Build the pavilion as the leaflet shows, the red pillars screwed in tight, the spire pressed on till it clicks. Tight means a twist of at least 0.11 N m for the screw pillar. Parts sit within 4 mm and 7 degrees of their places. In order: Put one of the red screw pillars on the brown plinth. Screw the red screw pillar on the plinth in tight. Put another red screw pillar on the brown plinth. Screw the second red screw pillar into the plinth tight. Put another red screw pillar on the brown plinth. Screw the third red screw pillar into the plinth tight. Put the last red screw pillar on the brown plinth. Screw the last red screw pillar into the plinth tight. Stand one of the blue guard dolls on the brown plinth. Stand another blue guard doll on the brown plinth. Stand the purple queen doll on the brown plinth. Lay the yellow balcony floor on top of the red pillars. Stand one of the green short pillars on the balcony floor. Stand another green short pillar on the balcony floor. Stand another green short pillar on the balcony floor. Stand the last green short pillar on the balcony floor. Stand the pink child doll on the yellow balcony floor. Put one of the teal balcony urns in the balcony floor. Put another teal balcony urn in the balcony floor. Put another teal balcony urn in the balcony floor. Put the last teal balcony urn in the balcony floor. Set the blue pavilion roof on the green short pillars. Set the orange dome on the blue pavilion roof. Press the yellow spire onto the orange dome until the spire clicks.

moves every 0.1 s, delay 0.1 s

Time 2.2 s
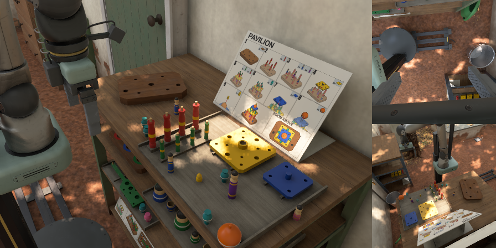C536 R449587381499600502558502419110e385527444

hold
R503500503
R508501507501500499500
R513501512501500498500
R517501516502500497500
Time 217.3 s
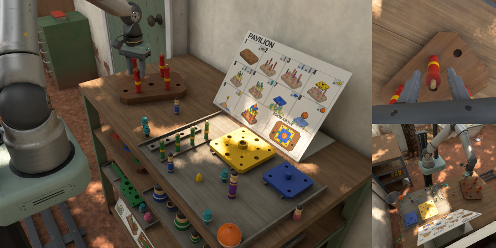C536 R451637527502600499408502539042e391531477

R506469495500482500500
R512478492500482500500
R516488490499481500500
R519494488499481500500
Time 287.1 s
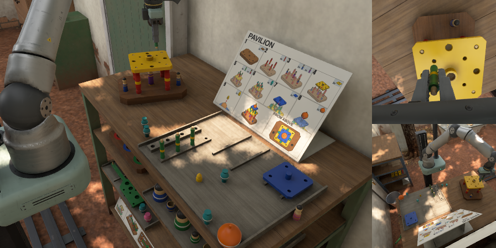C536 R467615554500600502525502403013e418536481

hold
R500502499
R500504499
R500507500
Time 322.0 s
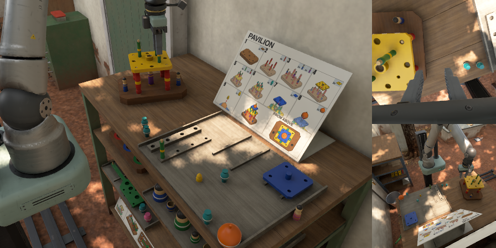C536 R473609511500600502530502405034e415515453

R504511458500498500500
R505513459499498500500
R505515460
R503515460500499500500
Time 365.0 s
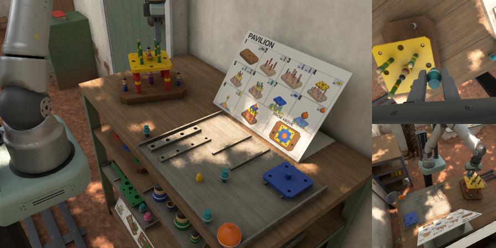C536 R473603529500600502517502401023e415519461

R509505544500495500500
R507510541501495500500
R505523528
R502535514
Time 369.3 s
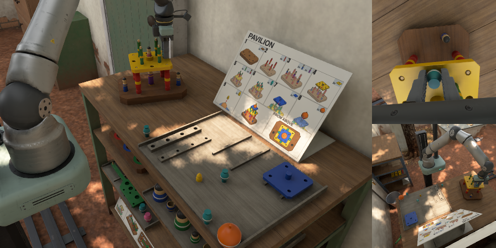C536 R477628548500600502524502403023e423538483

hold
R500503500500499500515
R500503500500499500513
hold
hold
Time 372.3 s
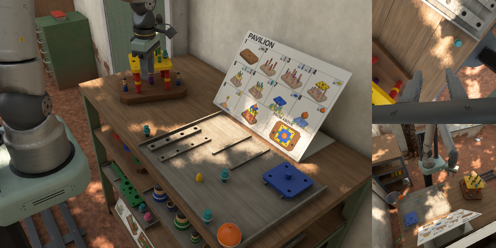C536 R467619484501600502470502405038e411508437

R495523466500509500500
R496527469499509500497
R496531473499508500500
R497537485500505500500
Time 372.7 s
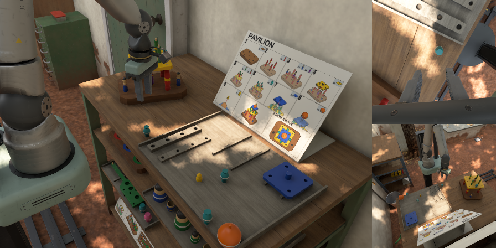C536 R465630470501600501457502410039e412507433

R499541495500503500500
R501542500500502500500
R501541500500502500500
R501536499500502500500
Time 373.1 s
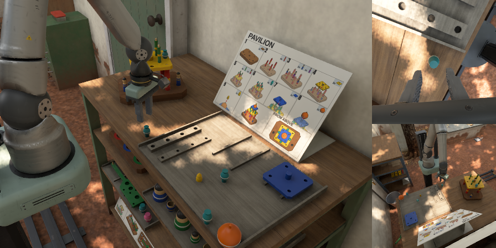C536 R465648467501600501453502412039e418513447

R500531500
R500522501501501500500
R501515501
hold
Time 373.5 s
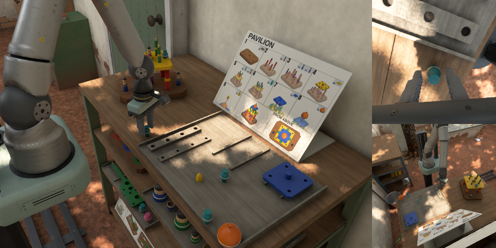C536 R465661467500600502451502413039e428519457

R500502500
hold
R500500500
R500500500500500500496
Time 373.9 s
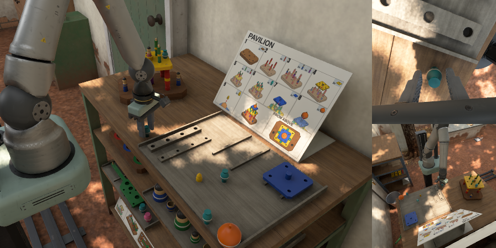C536 R465662467501600502451502413039e430520457

hold
R500500500500500500496
hold
R500500500500500500496
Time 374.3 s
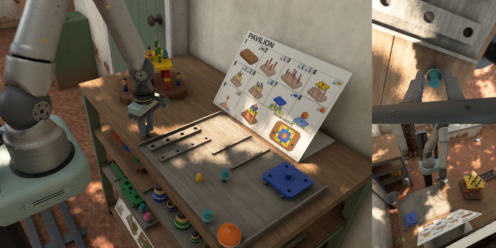C536 R465662467501600502451502413031e430520457

hold
R500500500500500500496
hold
R500500500500500500496
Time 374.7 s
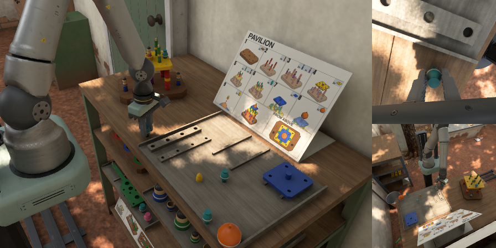C536 R465662467501600502451502413023e430520457

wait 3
R500494500
R500487500
R499479500
R500472501e474487489
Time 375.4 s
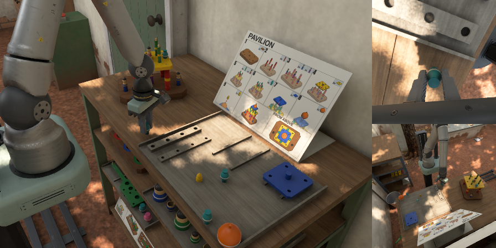C536 R465658467501600502451502413023e428519456

R501464501
R501459501
R501457504499498500500
R500458511499496500500
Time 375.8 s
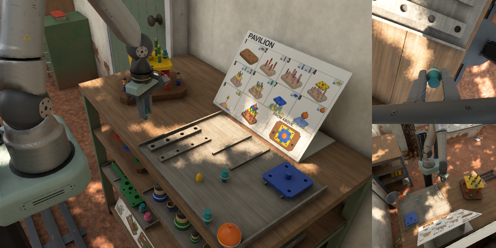C536 R465641468501600502451502413023e416512447

R499464522499492500500
R498470532500488500500
R498473537500486500500
R499475536500485500500
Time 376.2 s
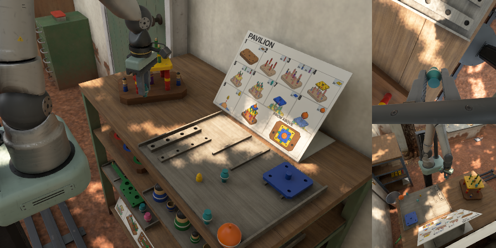C536 R464626478501600502464502407023e411508437

R499477536500485500500
R497478536500486500500
R496478537500486500500
R496478537501486500500
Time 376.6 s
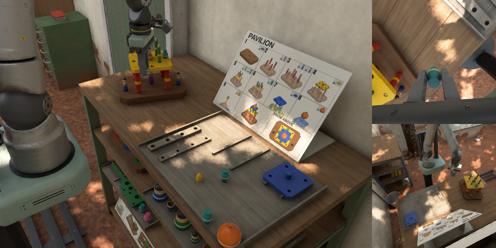C536 R463616494501600501485501401023e409509439

R497477537501486500500
R498478537500486500500
R498482540500488500500
R497488542500491500500
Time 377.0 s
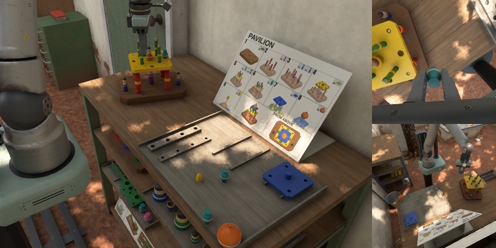C536 R461606511500600502507501400023e409511445

R498494543500494500500
R499499545500495500500
R499501546501496500500
R497500545501496500500e502521533
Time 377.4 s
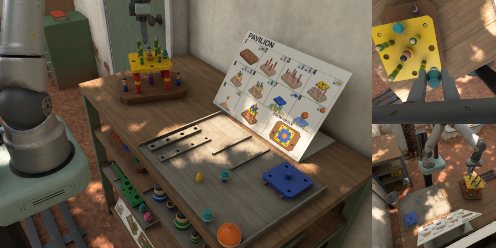C536 R460603530500600501516501401023e410517459

R496499544501496500500
R495501544500496500500
R496504543500497500500
R496510540501497500500
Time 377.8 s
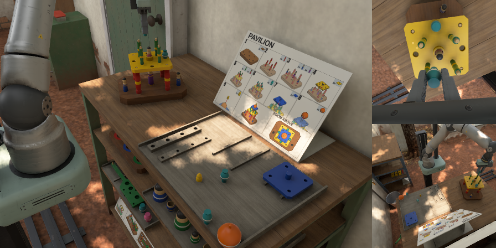C536 R458604550500600501522501402023e411527473

R498523527
R500534513501499500500
R501534504
R500529500
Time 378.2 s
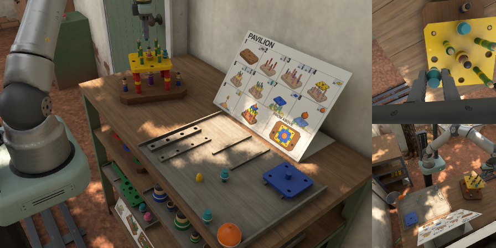C536 R457615560500600502525502403023e413536482

R500523499
R500518499
R500510500
hold
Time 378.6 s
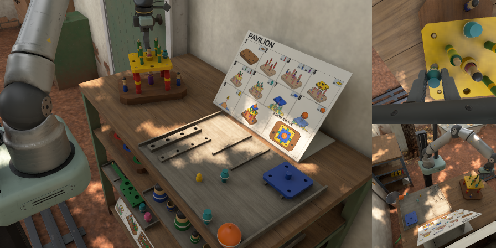C536 R457624560500600502524502403023e414539485

hold
R501500500
R501501500
R500502499
R500503499
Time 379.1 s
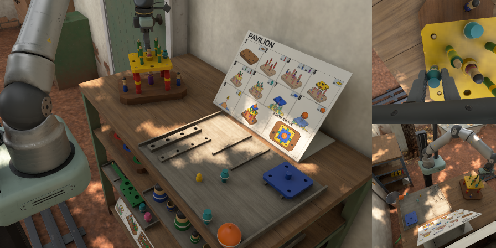C536 R457625559500600502524502403023e414539485

R500503500
R500503500
R500503500
hold
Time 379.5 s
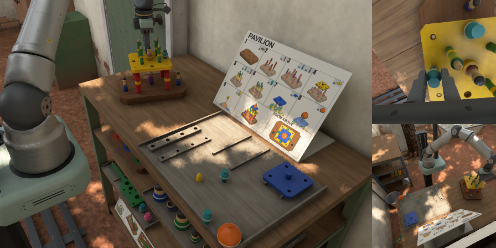C536 R457626559500600502524502403023e414539485

R500501500
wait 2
R499500500
R499501499
hold
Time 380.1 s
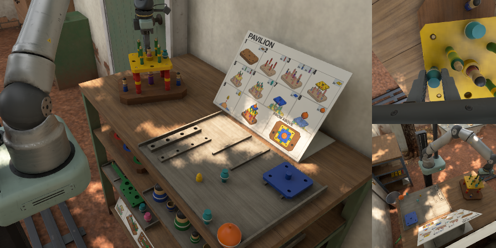C536 R457626559500600502524502403023e414539485

R500501500
R500501501
R500502500
hold
hold
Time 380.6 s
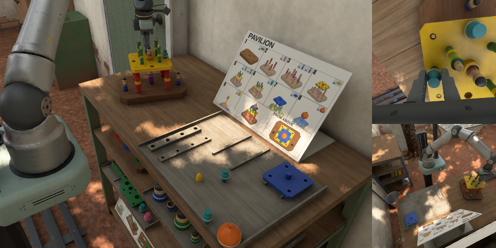C536 R457627559500600502524502403023e414539485

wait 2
R500501500
R500502500
R500503499
R500503499
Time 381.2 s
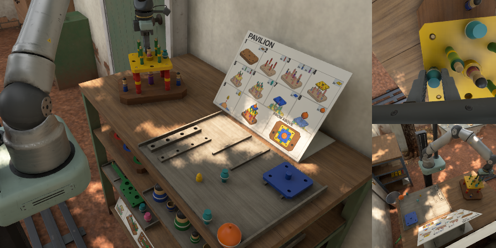C536 R457628559500600502525502403023e414540485

R500502500
R500502500
R500502500
hold
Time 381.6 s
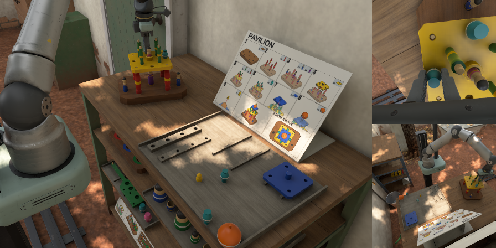C536 R457629559500600502524502403023e414540485

hold
R500500500500500500514
R500500500500500500513
hold
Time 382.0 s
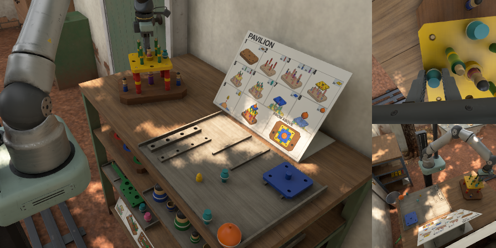C536 R457629559500600502524502403037e414540486

hold
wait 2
R499494500
R499487500
R500479500
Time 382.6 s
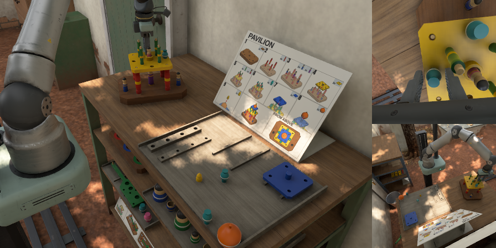C536 R457628559500600502524502403036e414540485

R501472500e497494496
R501464499
R502461496
R507466486499501500500
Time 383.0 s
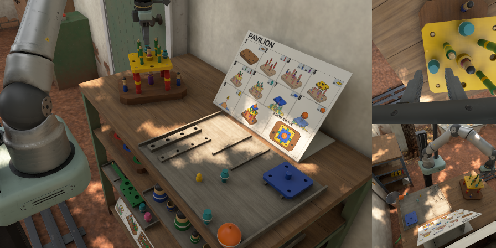C536 R457616559500600502525502403036e413536483

R511476475499502500500
R514487467500503500500
R517496463500503500500
R518501460500503500500
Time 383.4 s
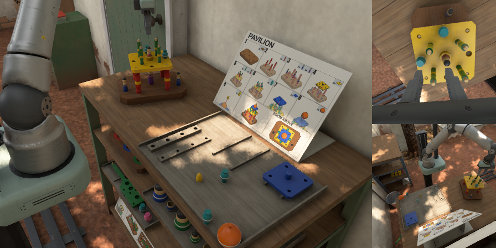C536 R461605549500600502522502402036e413529475

R519501459500503500504
R519499459500503500500
R519499461499503500500
R518500461499504500497
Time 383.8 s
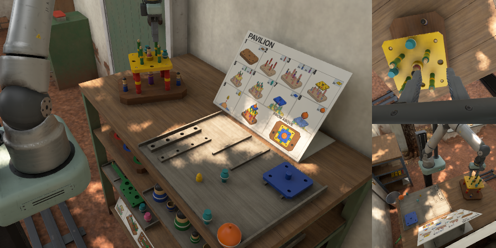C536 R470605532500600502517502402040e415521465

R518500460500504500500e501490483
R518500459500503500500
R516501460500503500500
R517502460499503500500
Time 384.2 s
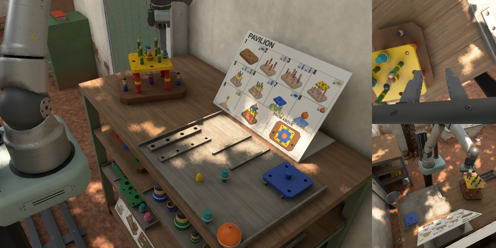C536 R478605514500600502512502401037e416516456

R518503460499503500500
R516507461500502500500
R515509460500502500500
R517510461
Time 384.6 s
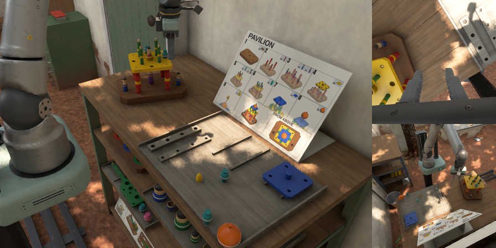C536 R486607497500600502508502400037e418513449

R519511462500501500500
R520510462500502500500
R520509462499502500504
R519510462
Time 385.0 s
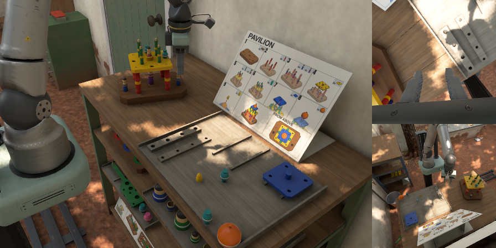C536 R495611480500600502506502400037e422512445

R519511462500501500497
R517511462500502500500e511502499
R516511462
R516512464500501500500
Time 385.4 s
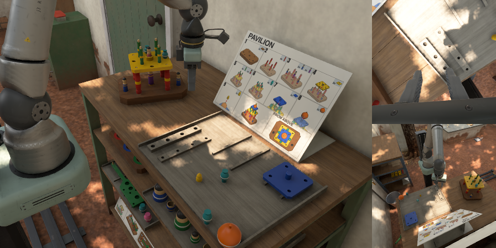C536 R503616463500600502503502400038e427513443

R517514463500502500500
R517514463
R516512462500501499500
R516509461500502499500
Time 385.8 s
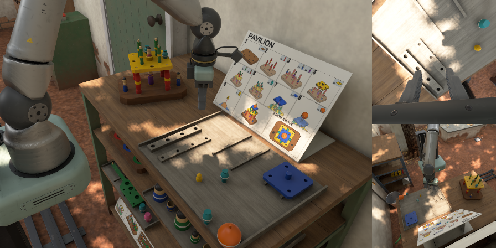C536 R511622447499600502502502400038e435515443

R516507460
R517509460499501500500
R518511461500502500500
R518514462500502500500e526513496
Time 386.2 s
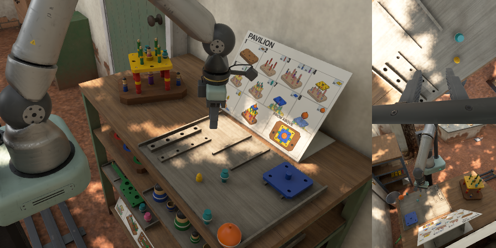C536 R518626430500600502500502400038e443518440

R518517463
R512527474500502500500
R505537486500503499500
R501543496499502499500
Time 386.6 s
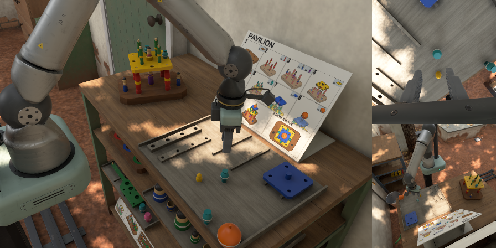C536 R526634415499600502497502400038e456524438

R500543501500502500500
R500538501500502500500
R501531500500502499500
R501523500
